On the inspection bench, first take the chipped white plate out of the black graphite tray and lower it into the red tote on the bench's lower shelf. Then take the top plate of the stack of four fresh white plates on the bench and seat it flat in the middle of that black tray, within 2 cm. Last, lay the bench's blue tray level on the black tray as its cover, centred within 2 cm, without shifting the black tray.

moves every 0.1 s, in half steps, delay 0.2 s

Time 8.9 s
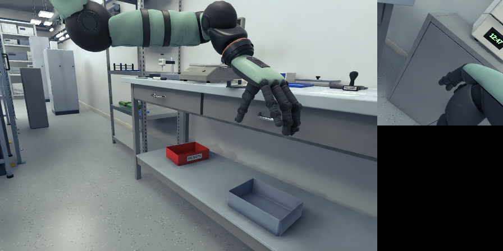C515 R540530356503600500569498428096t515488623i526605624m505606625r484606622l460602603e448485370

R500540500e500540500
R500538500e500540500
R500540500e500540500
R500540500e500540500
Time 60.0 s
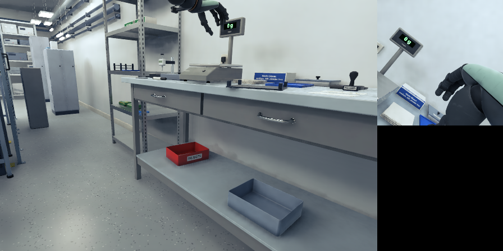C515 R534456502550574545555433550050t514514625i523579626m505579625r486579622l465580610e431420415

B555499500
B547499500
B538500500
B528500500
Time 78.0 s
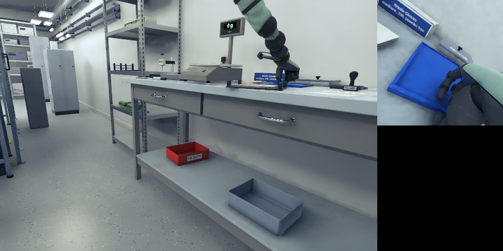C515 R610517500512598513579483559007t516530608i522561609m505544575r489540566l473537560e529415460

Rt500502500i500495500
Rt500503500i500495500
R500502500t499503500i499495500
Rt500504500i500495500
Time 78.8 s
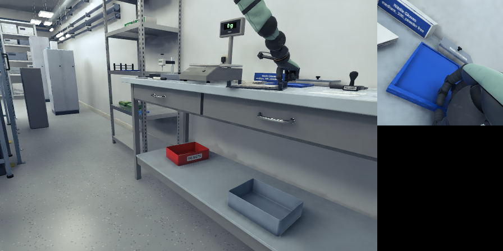C515 R610517500512598513579483559000t516533608i521551609m505544574r489540566l473537559e529414460

Rt502517491i499487491m500500497r500500497
Rt501512494i499491494m500500497r500500497l500500497
Rt502513494m500500497r500500497
Rt502515492i499489492m500500497r500500497l500500498
Rt503517491i499487490m500500497r500500497l500500498
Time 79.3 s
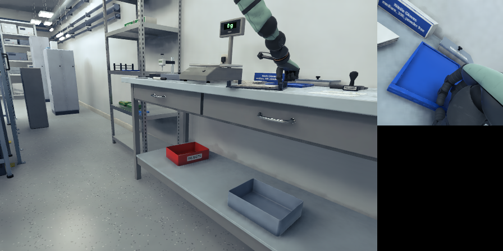C515 R610517500512598513579483559000t515534608i521552608m505544570r489540561l473537556e529414460

Rt503519490i499485489m500500497l500501498
Rt503519489m500500497r500501497l500501498
Rt503521489i499483488m500500497l500501498
R500498500
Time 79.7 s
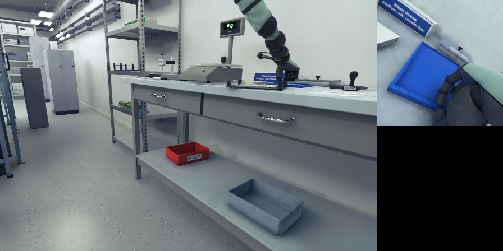C515 R610517500511598513579483559000t515535608i521552608m505544566r489540558l473538553e529414460

R501494502497502503500m500501498r500501499l500501499
R503488503494500505500t503518490i499485489l500501499
R504480505492500506500t503516491i499486490r500501499
R504472502491500508500t504518490i499484488r500501499l500501499
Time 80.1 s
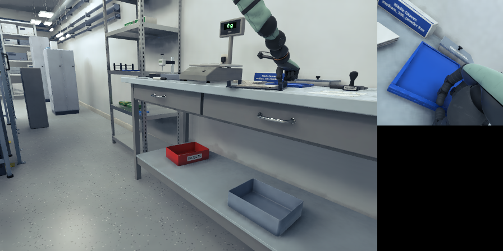C515 R610517500510599511579485559000t515536609i521552609m505544563r488542556l473539552e526416460

R504466505488500510500t504520488i499483486
R507462505486500512500i499482486
R506460508485500513500
R505462506485500513500
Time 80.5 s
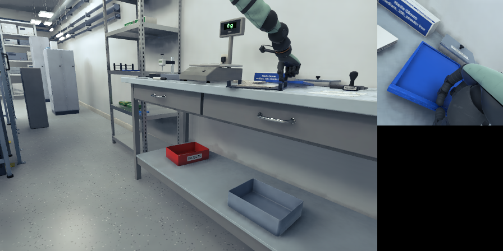C515 R610511501503600503580496560000t515536609i521552609m505545563r488543555l472540551e522418462

R502464506486502512500
R497466503486504512500
R491470502488508510500
R487474500489512512500
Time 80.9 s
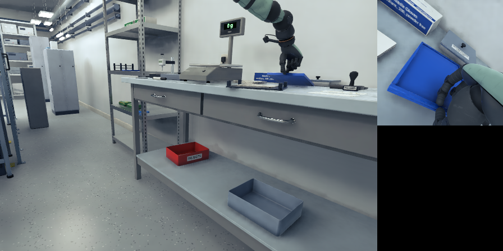C515 R610502502493599492580510559000t515536609i521552609m505545563r488543555l472540551e521418464

R485478497491514511500
R483480496491514508500
R475486492494516505500
R474492491497518503500
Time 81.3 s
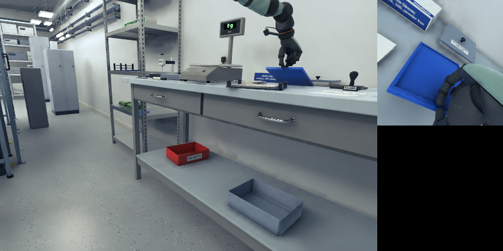C515 R607497501484598486584521550000t514536609i521552610m505545563r488543555l472540551e519419466

R473498487498520501500
R476498487500520500500
R476500487500520500500
R477500488500520500500
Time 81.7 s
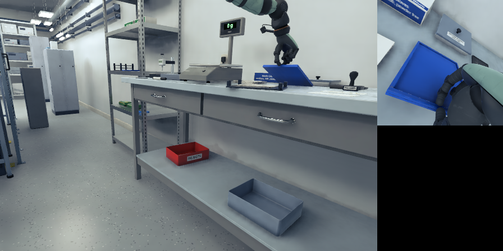C515 R600495498479597487590524536000t514536609i521552610m505545563r488543555l472540551e511421465

R480498488500520500500
R480498486500520500500
R481500487499520498500
R481500487499520498500
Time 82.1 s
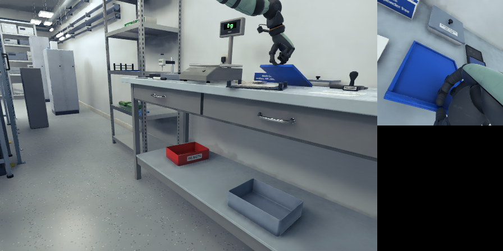C515 R595495496477597490595524522000t513536609i521552610m505545563r488543555l472540551e506423464

R484498487500520500500
R484500487500520500500
R483500486500520500500
R484498485500520500500t507520488i499481484
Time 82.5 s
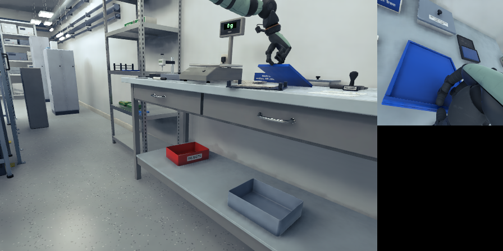C515 R592495493477597493597524509000t513536609i521552610m505545563r488543555l472540551e502424464

R484498485498520501500
R481500484498520501500
R481500484500520500500
R483500483500520500500
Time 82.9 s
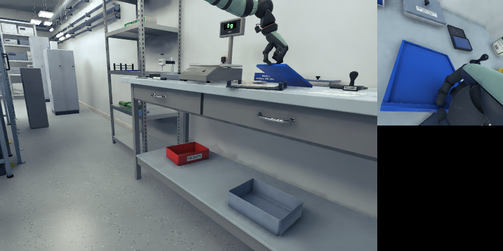C515 R588495490475597497597524494000t512536609i521552610m505545563r488543555l472540551e499424463

R483498483500520500500
R482498482500520500500
R480500480499520498500
R482500482499520498500
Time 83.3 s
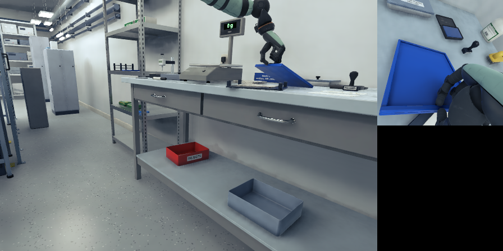C515 R583495486475597502594524477000t512536609i521552610m505545563r488543555l472540551e496425462

R480500480498520501500t510520488
R480500480498520501500
R480500480500520500500
R479498478500520500500
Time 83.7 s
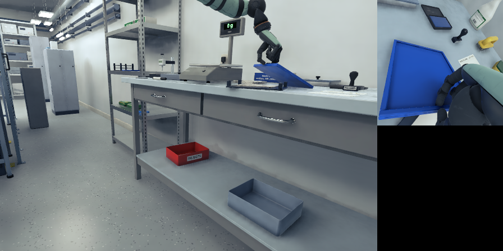C515 R579495482476597504590524465000t511536609i521552610m505545563r488543555l472540551e494425462

R478498477500520500500
R479500478500520500500
R478500477500520500500
R479500478500520500500
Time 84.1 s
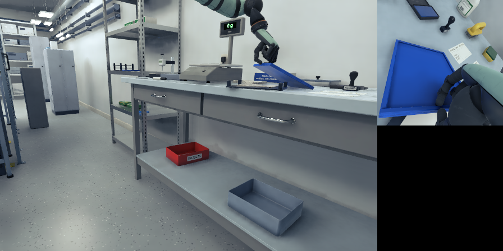C515 R574495478477597508584524451000t512536609i521552610m505545563r488543555l472540551e492426460

R479500478498518501500
R483500483498514501500
R487500488500512500500
R491500489499510498500
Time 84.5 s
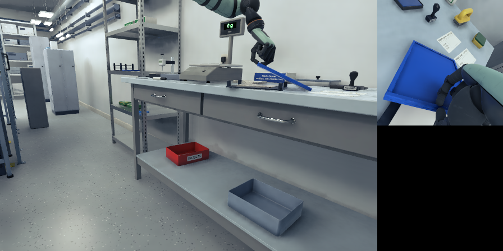C515 R570495473478597511576524440000t515536609i521552610m505545563r488543555l472540551e490426459

hold
hold
hold
R502498499
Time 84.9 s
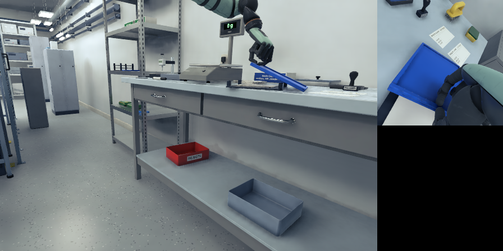C515 R568496472479597512573524436000t515536609i521552610m505545563r488543555l472540551e490426459

R505498496 B499502500
R508498494 B499504500
R506500492 B500506500
R509500489 B501507500
R512500487 B500509500
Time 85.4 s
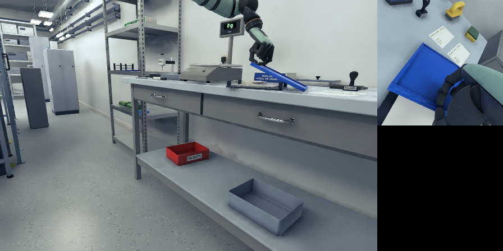C515 R568495471479597512573524436000t515536609i521552610m505545563r488543555l472540551e489426460

R514498483 B500510500
R514498483 B500512500
R517498480 B500513500
R517500480i499481483 B500514500
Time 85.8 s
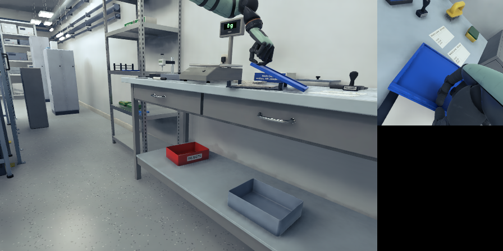C515 R568495471479597512573524436000t516536609i521552610m505545563r488543555l472540551e487426464

R517500477 B500514500
R520498477 B500515500
R522498476 B500516500
R522500476 B500516500
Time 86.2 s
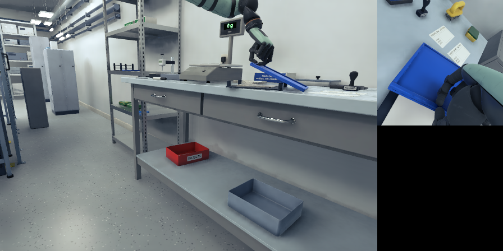C515 R568495471479597512573524436000t516536609i521552610m505545563r488543555l472540551e485425469

R520500475 B500516500
R520498475 B501516500
R520498477 B501515500
R519498479 B500515500
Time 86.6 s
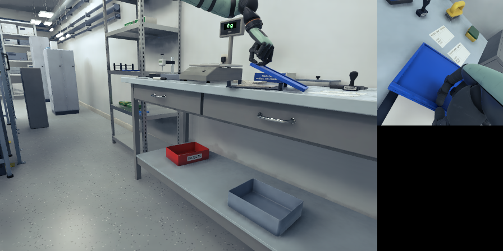C515 R568496471479597512573524436000t516536609i521552610m505545563r488543555l472540551e483425474

R519498479 B500514500
R517500480 B500513500
R518498482 B500512500
R513498484 B500511500
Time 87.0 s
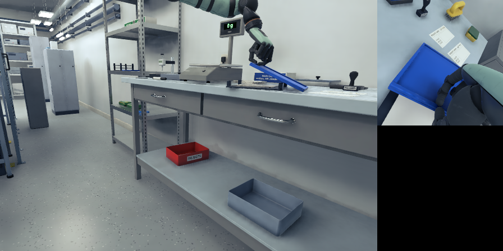C515 R568496472479597512573524436000t516536609i521552610m505545563r488543555l472540551e482425478

R512498487 B500509500
R510500487t506519489 B500508500
R508498491 B500506500
R506498495 B500504500
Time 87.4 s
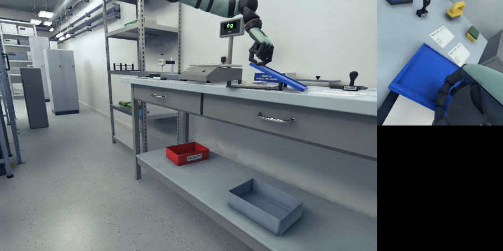C515 R568496471479597512573524436000t516536609i521552610m505545563r488543555l472540551e481425481

B500503500
hold
R500500500
hold
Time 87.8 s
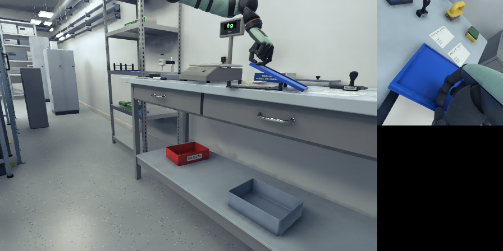C515 R568495472479597512573524436000t516536609i521552610m505545563r488543555l472540551e481424482

hold
hold
R493500504
R484504509499498498500
R478506514496498493500
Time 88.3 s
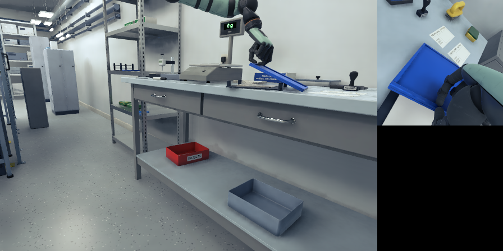C515 R567496472479597512573524436000t516536609i521552610m505545563r488543555l472540551e480425482

R476508515495500488500
R472510516494500487500
R470512515493500485500
R470514515491500484500
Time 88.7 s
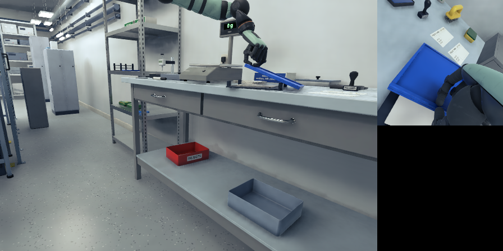C515 R562497475486599508575516436000t516536609i521552610m505545563r488543555l472540551e472426481

R473514515491500487500
R475516516491500487500
R475518514493500485500
R472520513493500485500
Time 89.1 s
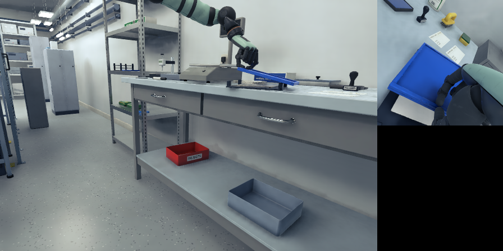C515 R556501479498600501576502435000t516536609i521552610m505545563r488543555l472540551e464426479

R475520514493500485500
R478522514493500485500
R479522513494500487500
R482518510494500490500
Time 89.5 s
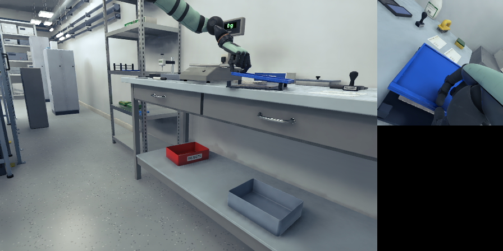C515 R552506481508600496576491435000t516536609i521552610m505545563r488543555l472540551e459426476

R487514506495500494500
R494512505498500494500
R497510503499500496500
R498506501499500498500
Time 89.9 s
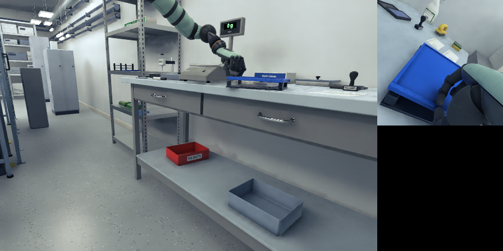C515 R549510483515599492575484436000t516535609i521552609m505545563r488543555l472540551e459426476

R500502500
Rt504520489i499481483
hold
R500498500
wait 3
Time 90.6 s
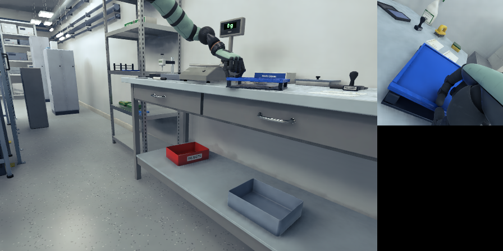C515 R549510483515599492575483436000t516535609i521552610m505545563r488543555l472540551e460426476

R500500500t504517491i499483486
Rt501507497i499492495
Rt500499500i500500501
Ri500501500
Rt500499500
Rt500499500i500502500
Rt500497500i500503500
Rt500493500i501508500m500499502r500499502l500499502
Rt500491501i501512500m500499506r500499505l500499504
Rt500493499i501511500m500498507r500499505l501498505
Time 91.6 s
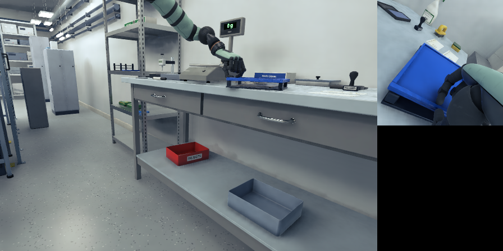C515 R549510483515599492575483436004t516531609i522556610m505545563r488543556l472540551e460426476

Rt500497499m500499507r500499505l500498505
Rt499501499i500502500m500500505r500499505l500499504
Rt500501500m500501504r500499505l500500503
Rl500500502
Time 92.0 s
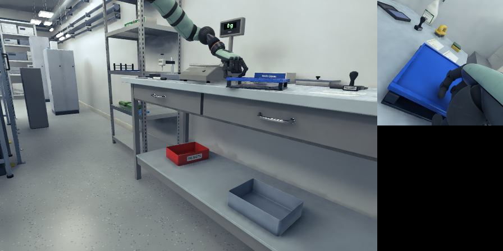C515 R549510483515599492575483436014t515526609i523567610m505543572r489541563l473537558e460426476

hold
R500492500497496497500l500500501
R500480500496490493500
R497464500494484490500
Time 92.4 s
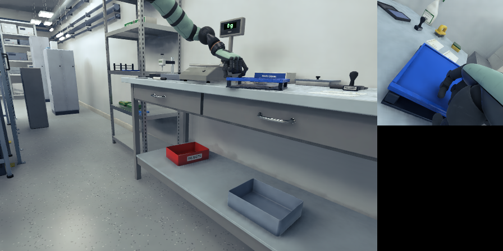C515 R549509483516598491575482437014t516526609i523566610m505544574r489540566l473537559e459426475

R497448500492478488500
R496440501491476487500
R497436500490476482500
R498436501490474482500
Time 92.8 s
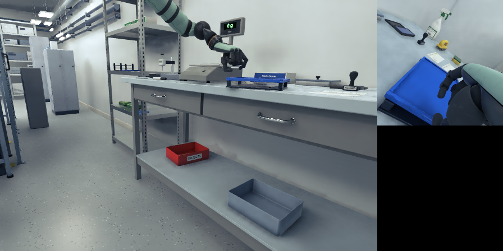C515 R549496483528595488583470452014t516526609i523566610m505544574r489540566l473538559e452425468

R497436500491474484500
R497436500491474484500
R497440500491474484500
R497450500493478485500
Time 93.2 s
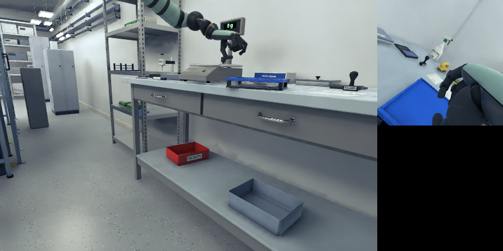C515 R549484483540591488586458469014t516526609i523566610m505544574r489540566l473538559e442421459

R497462500495484488500
R500478500496492493500
R500492500
hold
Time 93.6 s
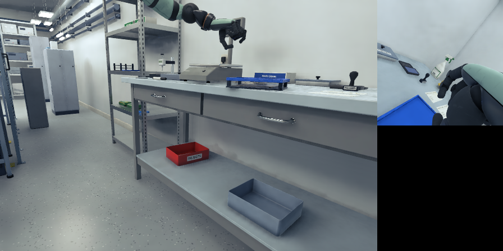C515 R549475483549587489585450482014t516526609i523566610m505544574r489540566l473538559e435419455

hold
hold
hold
hold
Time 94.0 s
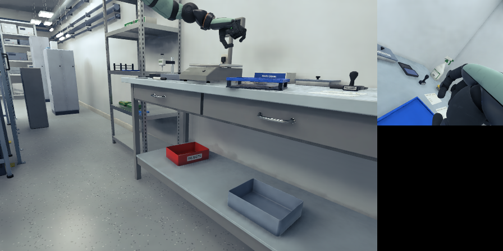C515 R549475483549587489585450482014t516526609i523566610m505544574r489540566l473538559e436418455

hold
hold
hold
hold
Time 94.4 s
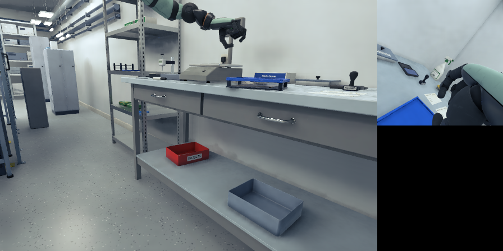C515 R549475483549587489585450482014t516526609i523566610m505544574r489540566l473538559e436418455

done
